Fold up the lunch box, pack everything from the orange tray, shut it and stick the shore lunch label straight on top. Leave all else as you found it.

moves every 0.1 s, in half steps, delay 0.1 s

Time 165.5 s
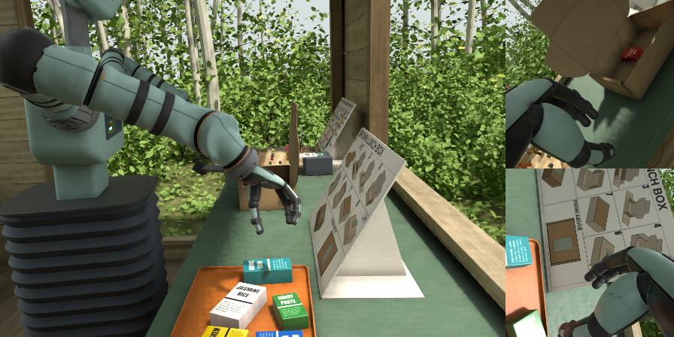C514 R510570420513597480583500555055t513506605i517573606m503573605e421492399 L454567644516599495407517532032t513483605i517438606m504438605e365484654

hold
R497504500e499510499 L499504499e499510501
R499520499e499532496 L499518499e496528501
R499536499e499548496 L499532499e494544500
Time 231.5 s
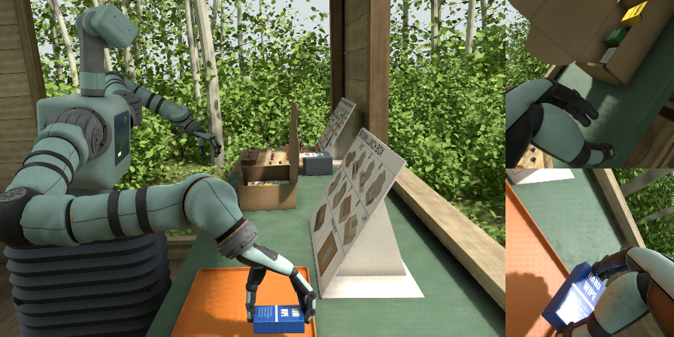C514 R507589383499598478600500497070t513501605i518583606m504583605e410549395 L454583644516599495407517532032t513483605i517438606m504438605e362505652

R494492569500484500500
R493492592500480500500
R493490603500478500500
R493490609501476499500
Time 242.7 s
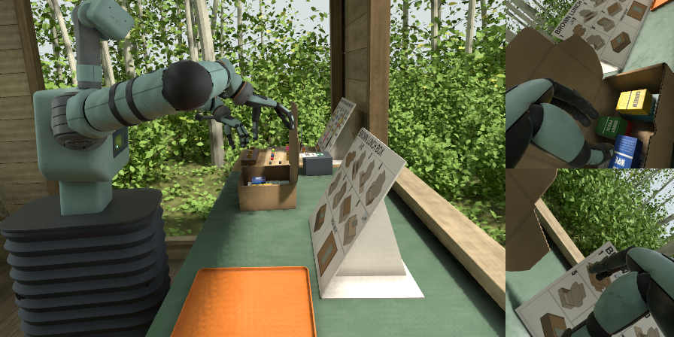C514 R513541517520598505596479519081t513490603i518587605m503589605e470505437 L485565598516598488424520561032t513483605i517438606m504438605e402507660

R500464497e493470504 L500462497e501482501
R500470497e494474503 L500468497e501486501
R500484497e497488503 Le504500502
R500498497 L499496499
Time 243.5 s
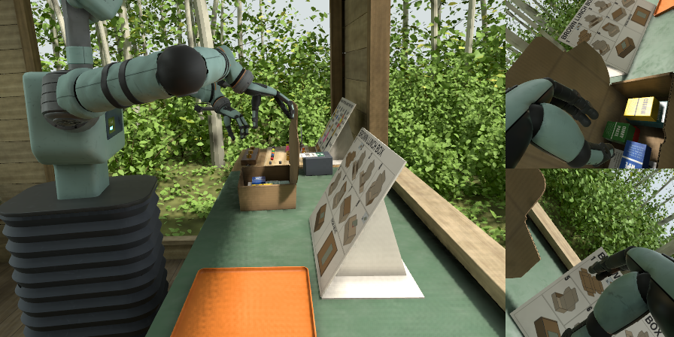C514 R514535517520598505596480519081t513490603i518587605m503589605e468499438 L485558598516598488424520561032t513483605i517438606m504438605e401503661

B500504499
B499515497
B497528493
B496540491
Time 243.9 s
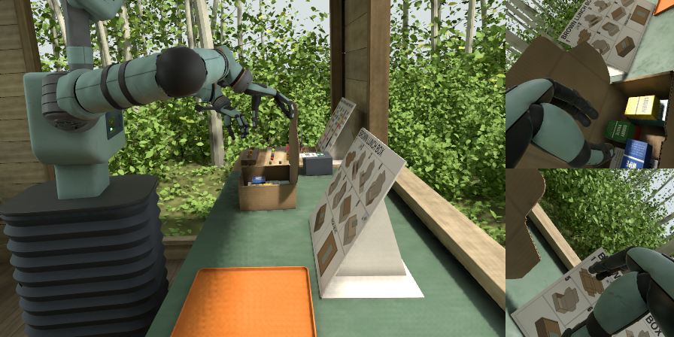C514 R513535518520598506596479518081t513490603i518587605m503589605e468498440 L485558599516598488424520562032t513483605i517438606m504438605e401503663

B496549489
B495556487
B495560486
B495561486
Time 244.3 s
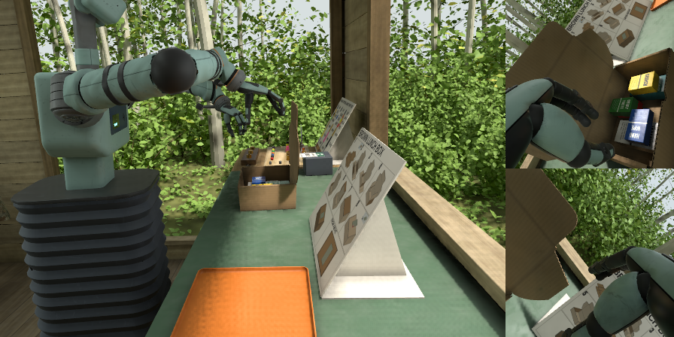C514 R508535538520598504597479515081t513490603i518587605m503589605e461498458 L483558620516598487426520565032t513483605i517438606m504438605e402503683

B495558487
B495552488
B496544490
B497534492
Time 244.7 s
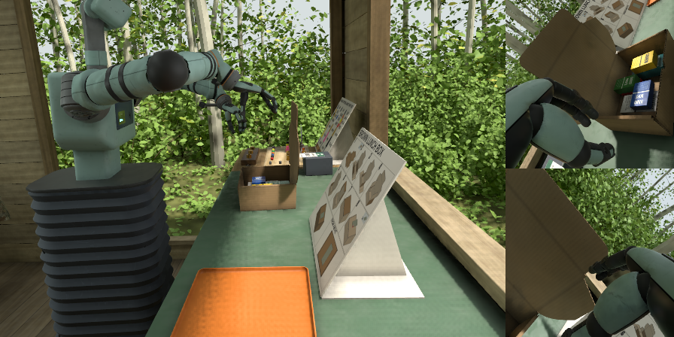C514 R503535559520598503597479511081t513490603i518587605m503589605e452499483 L482558642515598486429521568032t513483605i517438606m504438605e404503711

B498521495
hold
hold
hold
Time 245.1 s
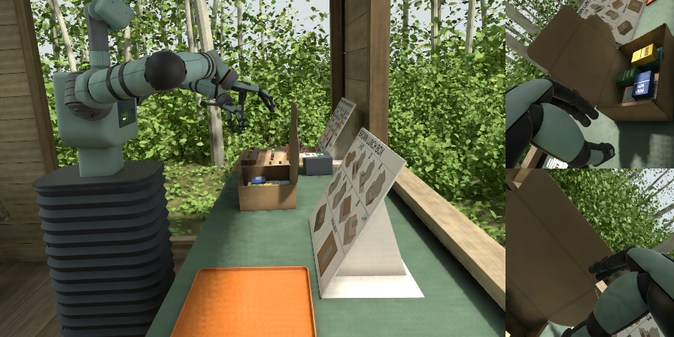C514 R503535563520598503597479510081t513490603i518587605m503589605e450499487 L482558647515598486430521568032t513483605i517438606m504438605e405503716

hold
hold
hold
hold
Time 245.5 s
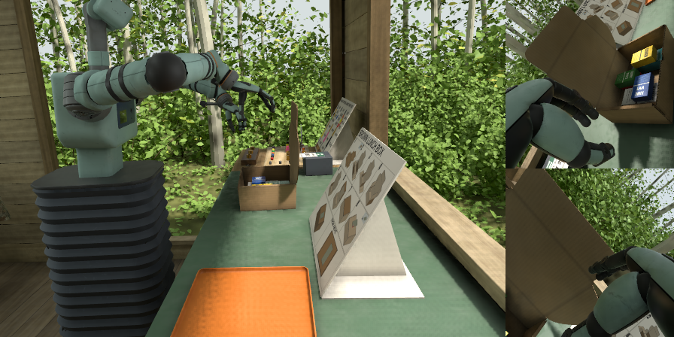C514 R503535562520598503597479510081t513490603i518587605m503589605e450498488 L482558646515598486430520568032t513483605i517438606m504438605e405503716

hold
hold
hold
R521478505500506489500t500508501i500497500m500497500
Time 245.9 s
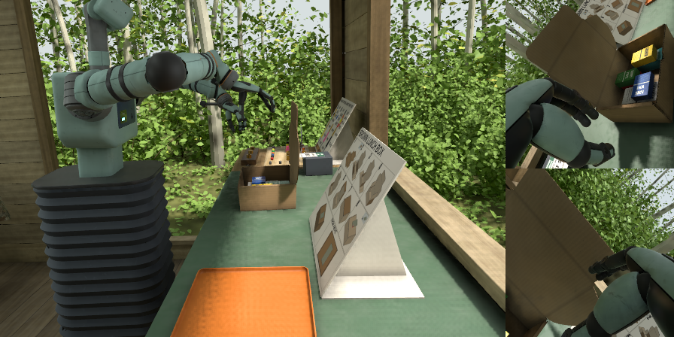C514 R503535562520598503597479510081t513490603i518587605m503589605e450498488 L482558646515598486430520568032t513483605i517438606m504438605e405503716

R548458515501510477500t500513501i500491500m500491500
R560450520502512473500t500515501i500490500m500488500
R566452520501514472500t500513500i500492499m500488500
R570468516502510479500t500513500i500492499m500488500
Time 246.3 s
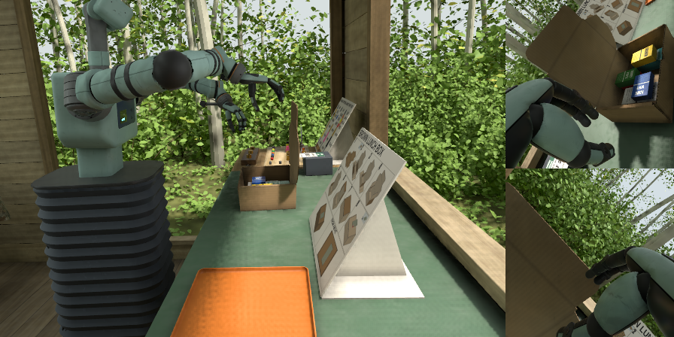C514 R514527566535594502594465502062t513503605i518577606m503579605e453498493 L482558646515598486430520568032t513483605i517438606m504438605e405503716

R566488512502504490500t500513500i500489500m500488500
R554504507500502494500t500512500i500488500m500488500
R540516504t500504500i500488500m500488500
R523524503t500503500i500495500m500495500
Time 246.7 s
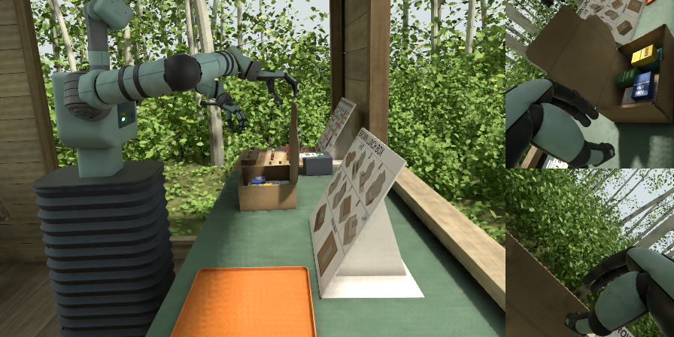C514 R529526568542591500591458499032t513518605i518563605m503562605e457500502 L482558646515598486430520568032t513483605i517438606m504438605e405503716

R508526500t500503500i500495500m500495500
R501526499t500504499m500499499
R500522497t500501500m500498500
R499512496t500504499i500497499m500498499
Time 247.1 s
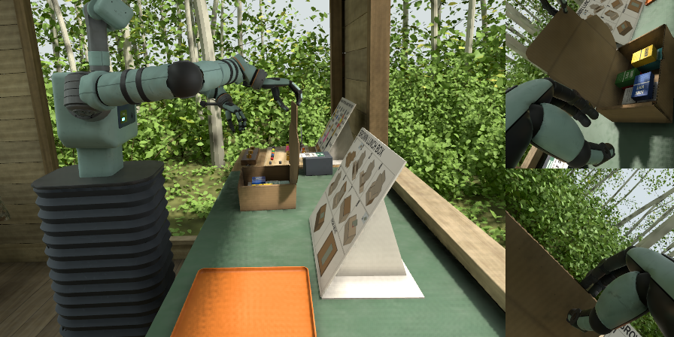C514 R531532569542591500591458499025t513521604i518558605m503559605e458504503 L482558646515598486430520568032t513483605i517438606m504438605e405503716

Rt501509498i500493498m500496499
Rt500499500i499500500m500500501
Rt500497501i500502501m500501501
Rt499498501i500501501m500499501
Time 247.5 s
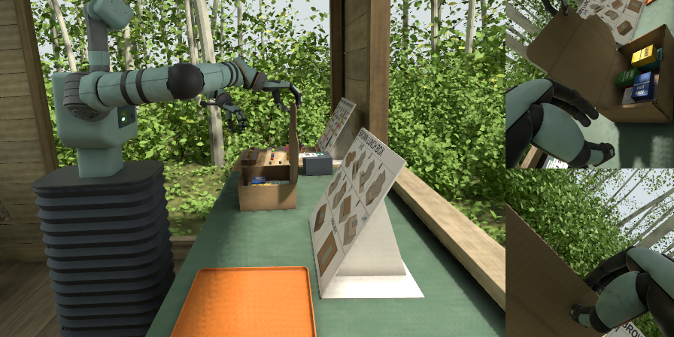C514 R531533569542591500591458499019t513525603i517555605m503557605e458505503 L482558646515598486430520568032t513483605i517438606m504438605e405503716

Rt500503501i500496501m500495500
Ri500495500m500494500
Rt500505500i500494500m500494500
Rt500505500i500493500m500494500
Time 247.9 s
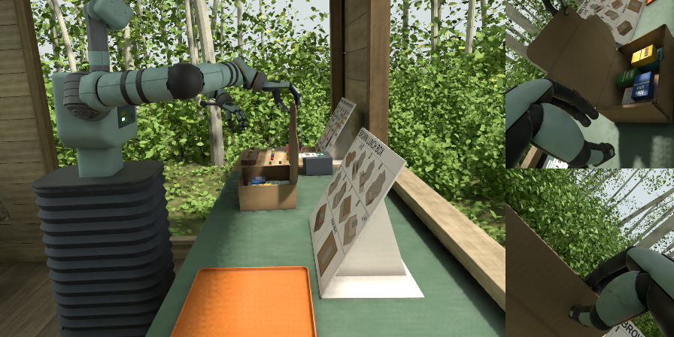C514 R531533569542591500591458499015t513525605i518553606m503553606e458505503 L482558646515598486430520568032t513483605i517438606m504438605e405503716

Rt500505500i500494500m500494500
Rt500505500i500493500m500494500
Rt500505500i500493499m500494499
Rt500505500i500496499m500495499
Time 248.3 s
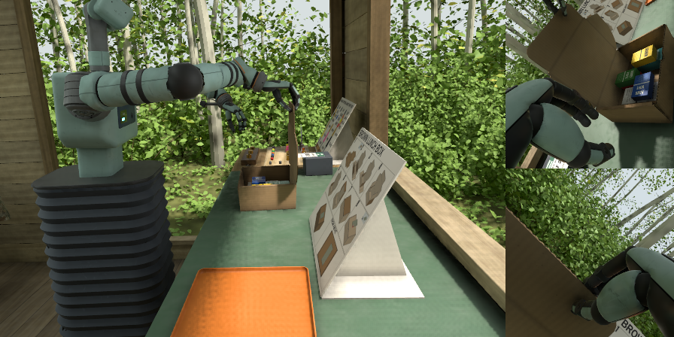C514 R531533569542591500591458499003t513531605i518547607m503546606e458505503 L482558646515598486430520568032t513483605i517438606m504438605e405503716

Rt501510496i499491496m500497498
R499498499t502521490i499486493m501494496
Rt504528485i498481491m501491495
Ri497483492
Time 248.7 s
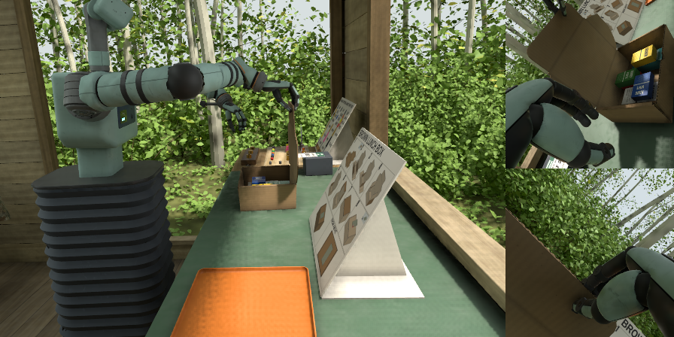C514 R531533569542591500591458499000t514533604i521543605m504544605e458505503 L482558646515598486430520568032t513483605i517438606m504438605e405503716

hold
Rt503526487i497483491
Rm500491495
hold
R497494497
hold
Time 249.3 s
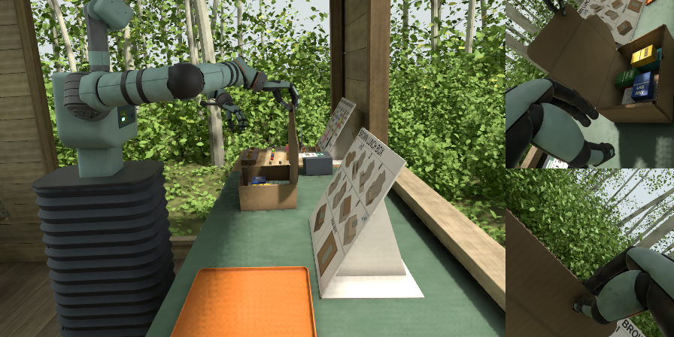C514 R531533569542591500591458499000t513533604i517543605m505544605e458505503 L482558646515598486430520568032t513483605i517438606m504438605e405503716

hold
R485498495500500483500
R472500494501498469500e494516479
R468504495501498463500e494522479
R468506495500500462500
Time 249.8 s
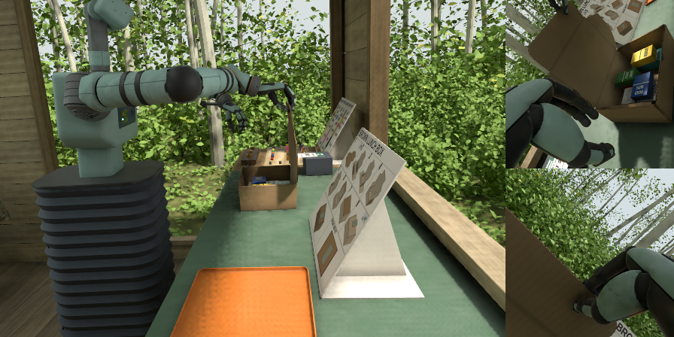C514 R528533569555584501584445499000t513533604i517543605m505544605e457506500 L482558646515598486430520568032t513483605i517438606m504438605e405503716

R470510495500500462500
R475516496501500463500
R473522498501500463500
R475530496498500463500e496548501
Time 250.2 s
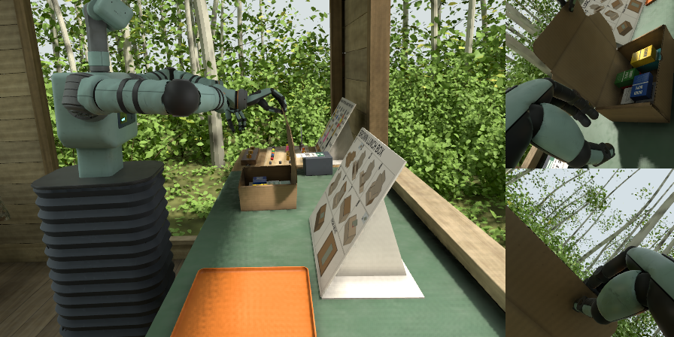C514 R523533568576565501565424499000t513534604i518545605m505544605e456514497 L482558646515598486430520568032t513483605i517438606m504438605e405503716

R477538497498500463500e494550506
R479548498500500465500e493558510
R483562497500500465500t504522488i498480490m499489493e491566517
R489572497499502467500e490566521
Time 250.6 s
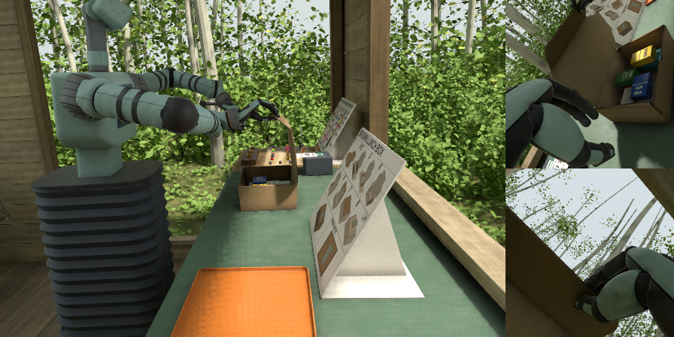C514 R517539568591541500541409499000t513536603i518545606m505545606e454525498 L482558646515598486430520568032t513483605i517438606m504438605e405503716

R500570497501500477500e492552521
R507558496499500490500t504524487i498482491m502491495
R507538496499500499500t504527486i498484492m503491496
hold
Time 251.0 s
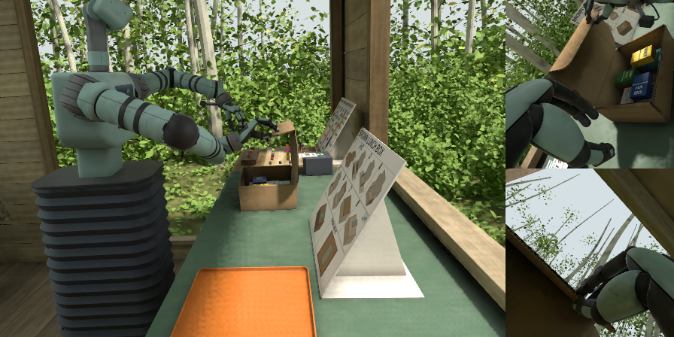C514 R517550568597525500525403500001t514532604i518544606m502547605e453536501 L482558646515598486430520568032t513483605i517438606m504438605e405503716

Rt503526487i498481491m502487495
hold
hold
R503496497501500516500t501519491i498484493m500489495 L511496497494494503500t500497500i500504500m500503500
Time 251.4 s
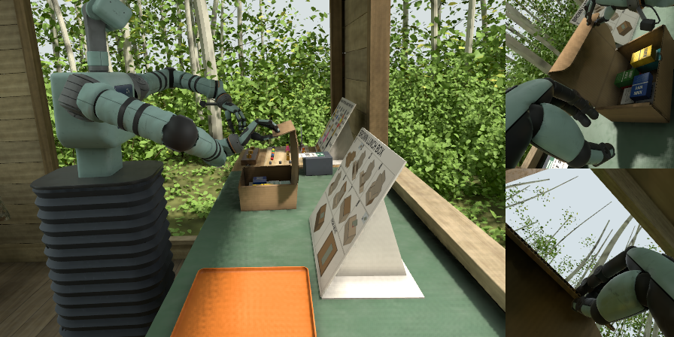C514 R517550568597524500524403500002t514533604i519546606m504548606e453537502 L482558646515598486430520568032t513483605i517438606m504438605e405503716

R501478499501500521500t500507498i499494498m500496499 L524494496489488505500t500495500i500505500m500505500
R501468499501500524500t500499500i500501500m500501500 L530494494486486508500t500498500i500502500m500501500
R500464497499502523500t501498500i501502500m500503500e506466489 L531494492486486508500t500492498i500506498m500502499
R490464495500502514500t501497500i500503500m500504500e505472490 L531492495484486507500t500498499i500503499m500501500
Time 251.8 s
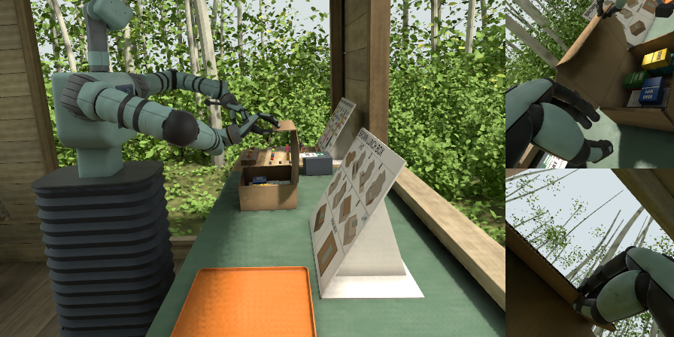C514 R518546568593536500536407499002t514532604i518547606m503548606e453533500 L487558645511597479423522560025t513479605i517442606m504441605e408505716

R476468492501500507500t500497500i500502500m500503500e499484487 L530492497481484507500t500492498i500506498m500503499
R464474485t500494500i500506499m501505500 L530494494480482508500t501488497i500508498m500505499
R460482475501500501500t499492501i500510499m501507500 L530494494481482509500t501485495i500510497m500505498
R471490464507498507500i499510498m500505500 L531494492481482509500t500506502i500495502m500499501
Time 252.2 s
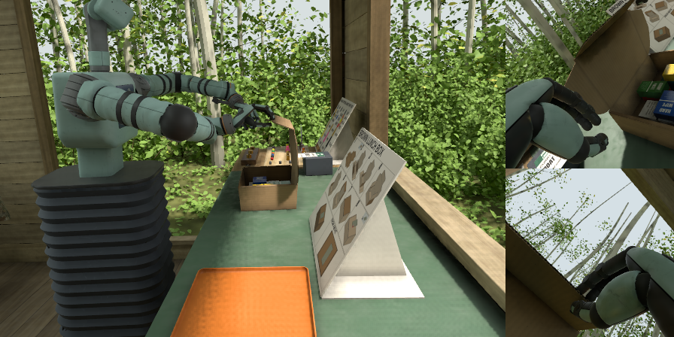C514 R512540566591541500541409499012t514528604i518552606m503553606e453529496 L494557644508594466415524547008t513469602i517451603m504445604e412509714

R486498453512496513500i499505499 L534496492481480509500
R492502447519494517500i500499500e475476447 L534496495483482508500
R494504445523494522500e470468443 L531496495483484508500
R494502445523492522500e465464440 L528494495483484508500
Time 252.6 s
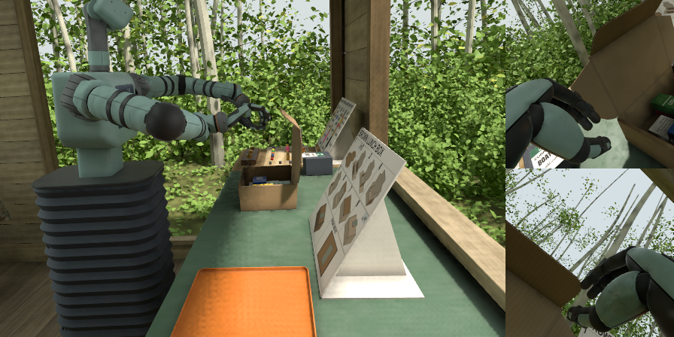C514 R509541557586550509551414491022t513523605i518558605m503557606e448527486 L502556642507589455408523532020t513476604i517444605m504444605e416512712

R494500448525492523500e462462442 L526494495484484507500t500501500
R494500450526492525500e459462445 L524494496486484505500
R494504453525492523500e459464454 L524496496484484507500
R498504458525492523500 L527496496484484507500
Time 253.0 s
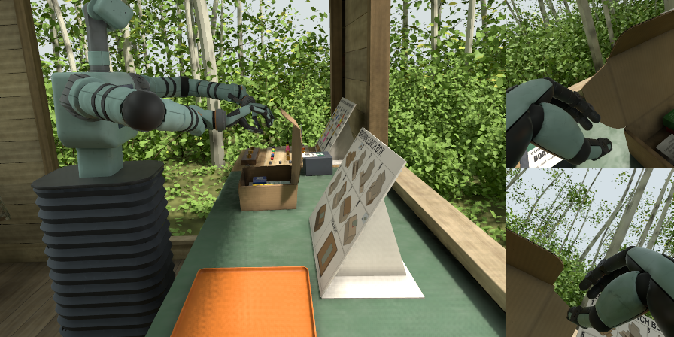C514 R508543546575562525566428479022t513522605i518557605m503557606e439519473 L508555641508583445404521518021t513477604i517444605m504443605e420514711

R502504462525492523500 L530494497484484507500
R507504466526492522500 L528496498483484508500
R512504472526492522500 L527498496483484508500
R520508475525492523500 L527496496484484507500
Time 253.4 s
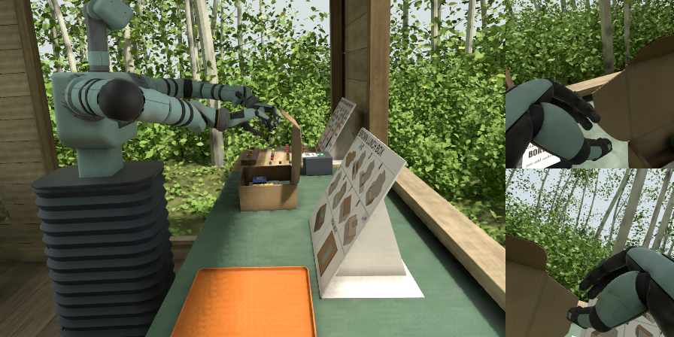C514 R508546540561567542579446471022t513522605i518557605m503557606e430512465 L515555640509576435401515504021t513477604i517444605m504443605e423516708

R528510477525490523500 L526494495484484507500
R532510478525490523500 L524494496484486507500
R535510478525492523500 L523496495487486507500
R539510480525492523500e510484507 L521496496487486507500
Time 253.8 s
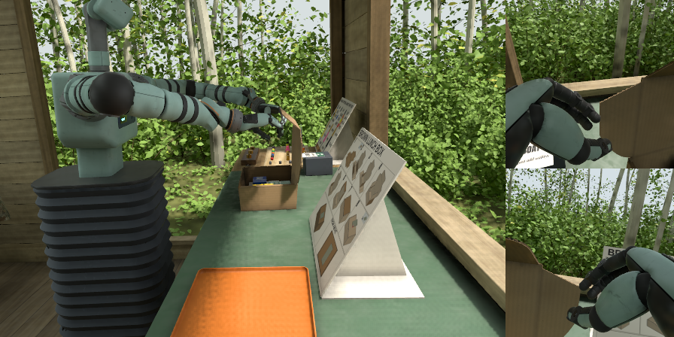C514 R515549535544566560590470468022t513522605i518557605m503557606e427508462 L522554638513567427401509490021t513477604i517444605m504443605e428518705

R541512483523492522500 L521496496487488507500
R541512486523492522500 L523496498489488505500
R540512484522492523500 L521496496487488504500
R533510485519492520500 L518496496490490504500
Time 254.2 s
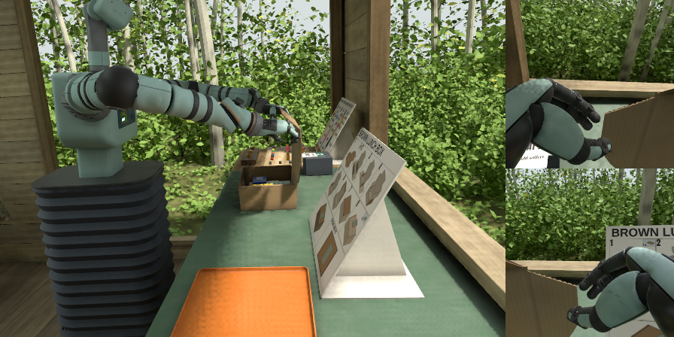C514 R524553533528560575595492471022t513522605i518557605m503557606e432504466 L528553637517561422402502480021t513477604i517444605m504443605e431519703

R526506487515494513500 L516496499493492504500
R514500492508498506500 L507496499494494503500
hold
hold
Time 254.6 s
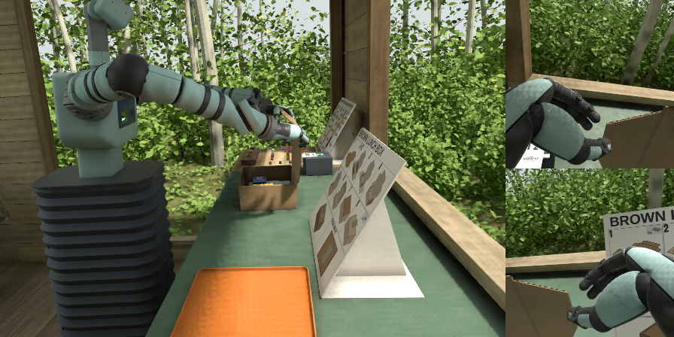C514 R528554531522556580596500473022t513522605i518557605m503557606e435499469 L530553637519558421403499476021t513477604i517444605m504443605e432520702

hold
hold
hold
R499500501
R497500503
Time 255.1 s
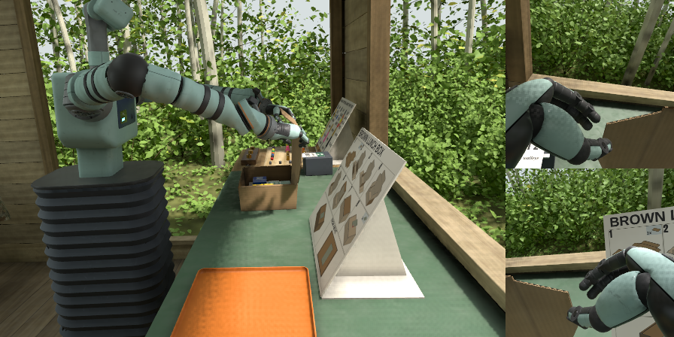C514 R528554531523556579596500473022t513522605i518557605m503557606e435499469 L530553637519558421403499476021t513477604i517444605m504443605e432520702

hold
L496496501
hold
L497498500
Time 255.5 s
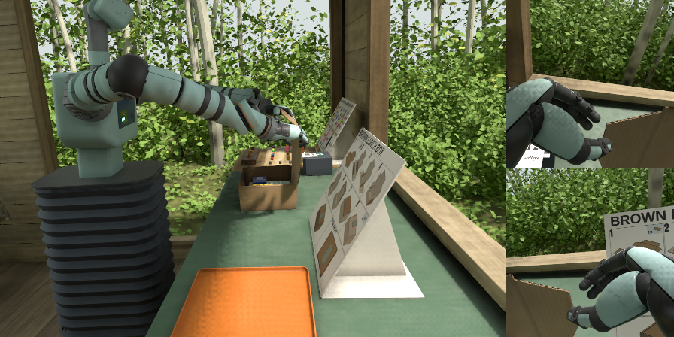C514 R528554532523556579596500473022t513522605i518557605m503557606e435500469 L530553637519558421403499476021t513477604i517444605m504443605e432520702

R506502506 L506502494
R517508515501502501500 L517510483500502500500
R521514522 L523516475
R518520530 L519520471
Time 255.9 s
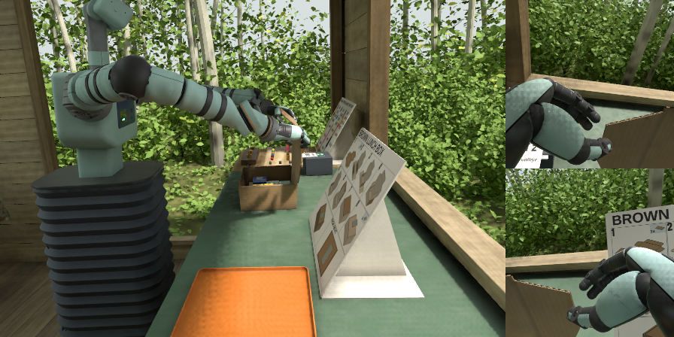C514 R530555533523556580596500472022t513522605i518557605m503557606e437501471 L532555636519558421403499477021t513477604i517444605m504443605e434521700

R510522531 L511520468
R505516528 L504516469
R501510521 L499510476
hold
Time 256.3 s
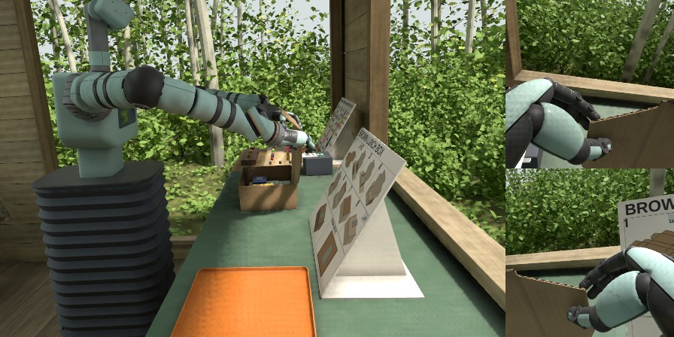C514 R533560540523556580596501472022t513522605i518557605m503557606e441507474 L536560629518558421403499477021t513477604i517444605m504443605e438525695

hold
hold
Rt499504499i500498500m500496499 Lt500497500i500503500m500503500
Rt499506499i500495500m500494499 Lt500495500i500505500m500505500
Rt500505500 Li500506500
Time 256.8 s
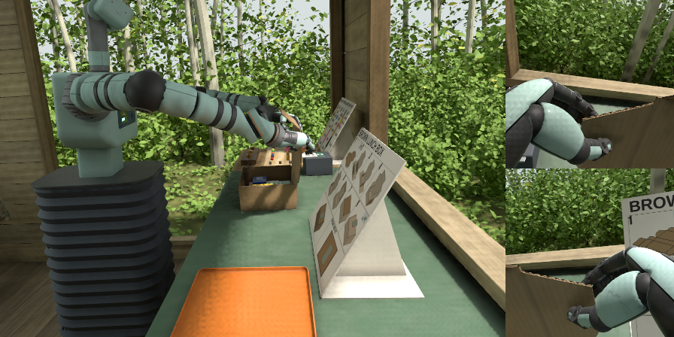C514 R533561541523556580596500472019t513524604i518556605m503555605e442508475 L536560628518558421403499477019t513476604i517445606m504445605e439525694

Rt500504500i500495500m500495500 Lt500496500i500506500m500505500
Rt500503500i500495500m500496500 Lt500496500i500506500m500505500
Rt500504500i500495500m500496500 Lt500496500i500506500m500505500
Rt500504500i500495500m500495500 Lt500496500i500506500m500505500
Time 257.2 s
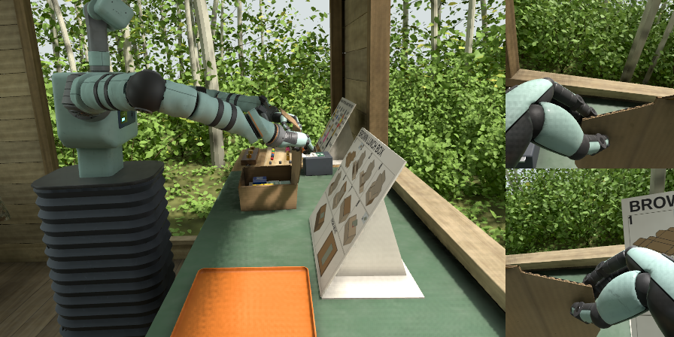C514 R533561541523556580596500472009t513529604i518550605m503549605e442508475 L536560628518558421403499477008t513472605i517452606m504450605e439525694

Rt500504500i500495500m500495500 Lt499495500i500505500m500505500
Rt500504500i500495500m500495500 Lt499500500m500505500
Rt501506498i499496498m500498499 Lt501490496i499508497m500502498
Rt502520491i499488494m501494496 Lt503476489i499516492m500506496
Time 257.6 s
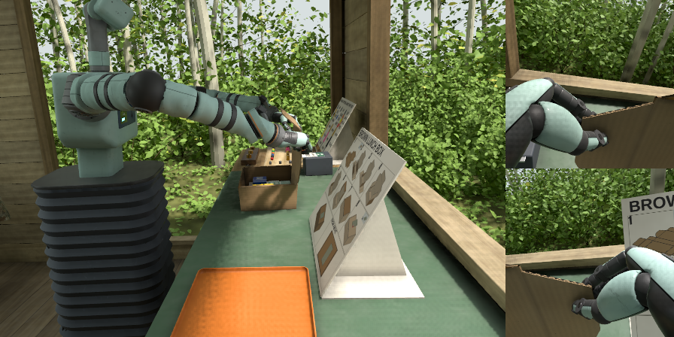C514 R533561541523556580596500472001t513531605i518545606m503545606e442508475 L536560628518558421403499477001t513470605i518456606m504455606e439525694

Rt504531482i498481489m501490493 Lt505465480i498523487m500509494
Rt505533480i498479488m501488493 Lt505466480i499523486m501510494
Rm501487493 Li499524486m501511494
Rt505531481i498478487
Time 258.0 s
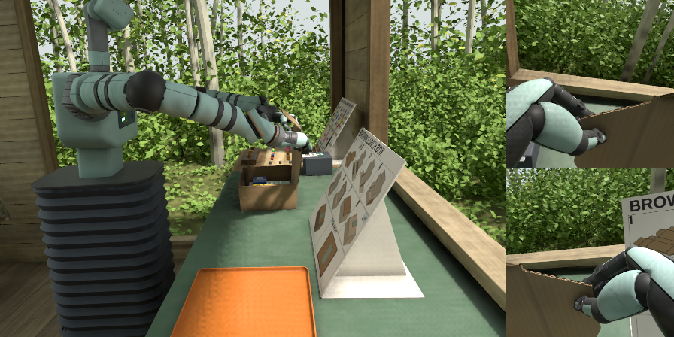C514 R533561541523556580596500472000t513535603i518544605m503545605e442508475 L536560628518558421403499477000t513467604i517458605m505456604e439525694

Li498524486
hold
R494498500500502500500 L494496500500498500500
R483500502500514500500 L483496497500486500500
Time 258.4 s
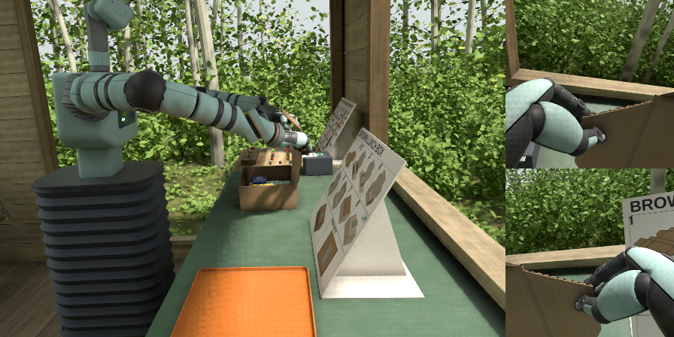C514 R533561541523556580596500472000t512535603i517544605m501545605e442508475 L536560628518558421403499477000t513467604i518458605m507456604e439525694

R470498506499528501500 L470494495500472500500
R464496509499536501500 L463492493501464499500
R463496513500538500500 L462492489500462497500
R464496523501538499500m504485492 L464492479499462499500t506468481m497512493
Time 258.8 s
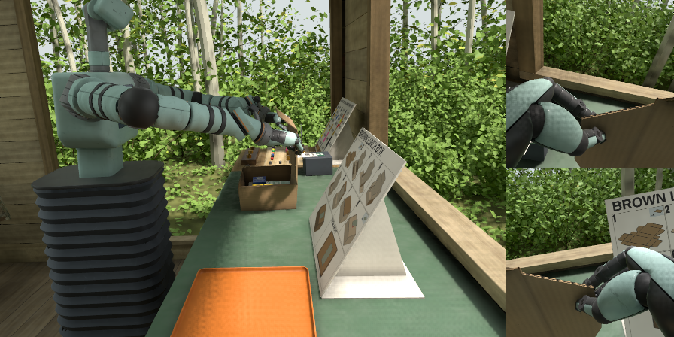C514 R528561541539557572588500452000t511535603i517543605m501546605e438517471 L531560628535559427410499457000t513466604i518458605m507456605e435531697

R465494533501538499500e511554523 L464492471499464499500
R469494540501536499500e520568539 L467492460499464499500
R473494545501536499500e524582554 L473492451499464499500m500511494
R474498554501536499500m502489493e525598578 L473498443499464499500m501508496e519574416
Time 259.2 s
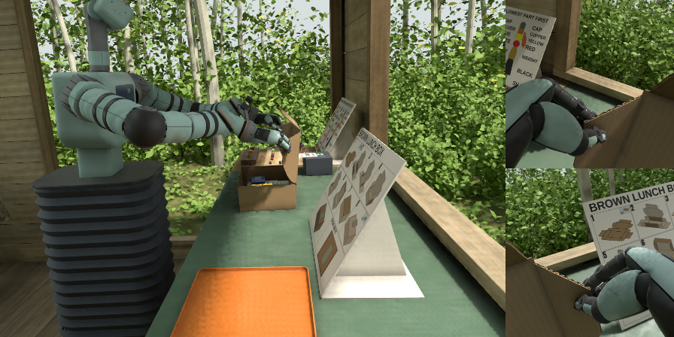C514 R522560546558557558571500429000t513535604i517544605m502543604e439528474 L525559624554558439426500433000t514467604i517457606m503458603e433542692

R473502564500534500500e516620604 L468500437500466500500e510592391
R463512551500532500500e490634609 L458512449500468500500e491592395
R451522535503528500500e465626600 L450520465497474500500m499510494e473582413
R446532524504516502500e450598569 L446530474497486500500e455572438
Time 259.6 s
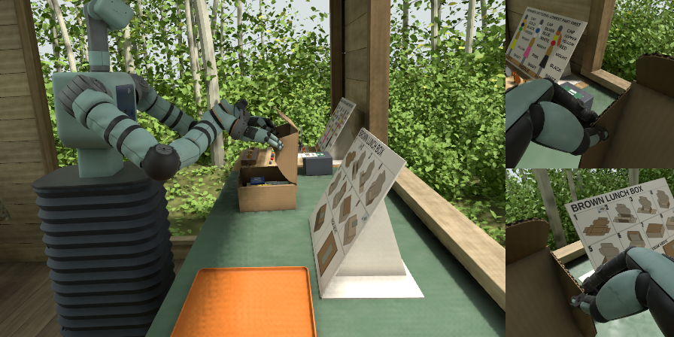C514 R514562555573557538547499412000t517535604i517548606m505546605e438559498 L517561616571558459449501414000t517466603i518454606m507455605e432564669

R446542516e442574538 L447540482499496501500e444562462
R450550511503498500500e439562520 L452548485e440554474
R456554509e439552514 L461554488e437548480
R466558508e440544510 L469558491e437540483
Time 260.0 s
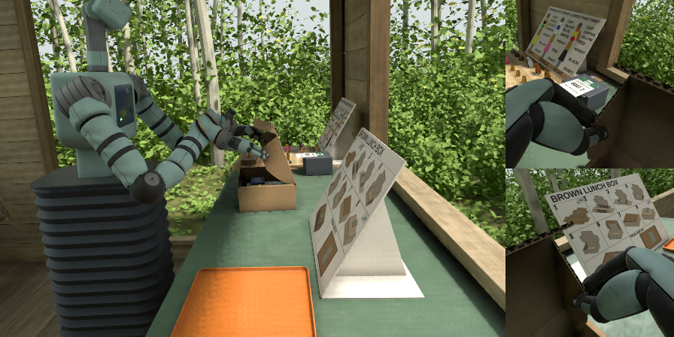C514 R504569555576555535543498410000t517535603i517548606m505546605e428571504 L507568616573557462453502412000t517466603i518454607m508454605e422574664

R474560505e442536508 L478562491e444532487
R482556504e449528504 L483560491e456522497
R487548504e460520502 L487554493e466514502
R493528504e477510499 L493534493e479508501
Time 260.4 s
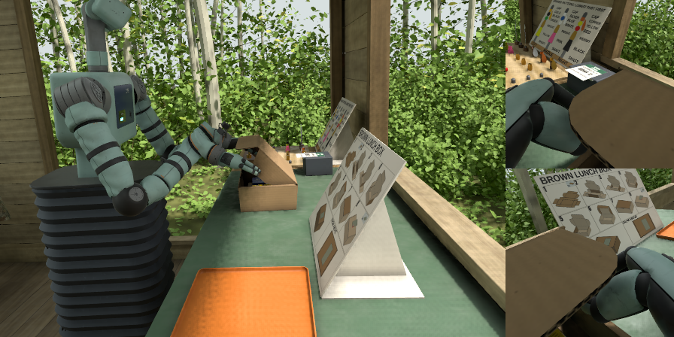C514 R499581555575556535543499410000t517536603i517548606m505545605e415579506 L501579615573557462453502412000t517466603i518454607m508454605e410581661

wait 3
Rt500517492i499486494m499494497
Rt500501500i500499500m500499500
Rt500499500i500501500m500501500
Rt500498500i501501500m501502500
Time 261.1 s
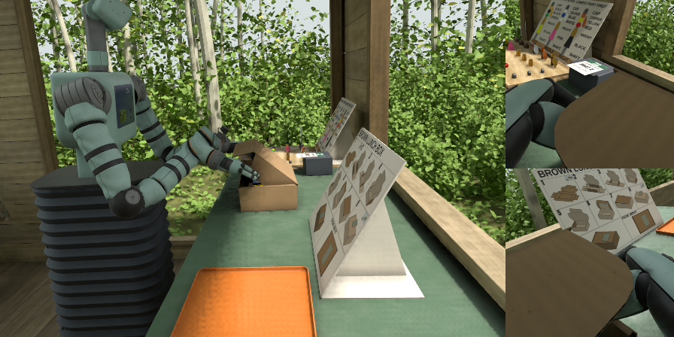C514 R498583555575556536543499410000t517535603i516549606m505545605e412580506 L501581615573557462453502412000t517466603i518454607m508454605e407583661

Ri500501500m501503500
Rt500498500i500502500m501503500
Rt498493500i500505499m500506500
Rt497493501i501504499m499505500 L500504494
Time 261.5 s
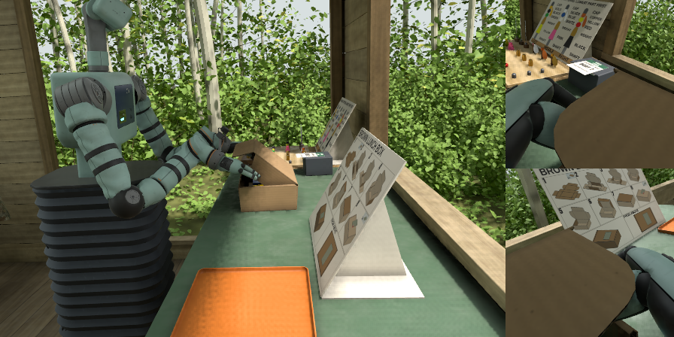C514 R498583556574556537545500410005t517533603i517551606m506548605e412580506 L501581615573557462453502412000t517466603i518454607m508454605e407583661

Ri501503499m499504500
Rt498497501i501501499m498502500
Rt498499500
Rt499499500i501498499
